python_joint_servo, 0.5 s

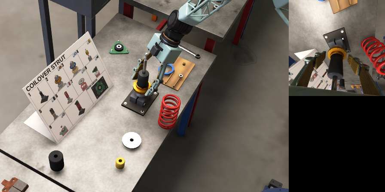R joints 8 53 96 53 33 62, 919 21 118, 21 41 -89, -89 45 0, 100. Torso joints 155. Camera 431 1146 1520, 25 -59 -77, -87 -48 9
arm.servo_j([0.142, 0.923, 1.679, 0.932, 0.575, 1.091])
arm.gripper.move(0.100)
torso.move(0.155)

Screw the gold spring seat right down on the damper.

arm.servo_j([0.127, 1.083, 1.249, 0.452, 1.132, 0.746])
